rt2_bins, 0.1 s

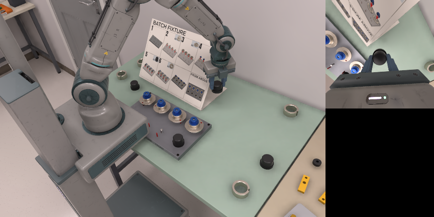R 466 -231 145, 7 12 -99, 84 -54 -1, 38. Base. Camera -251 -729 850, 47 56 -68, 68 -72 -12

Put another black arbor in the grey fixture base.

0 117 148 128 128 127 145 190 128 128 128
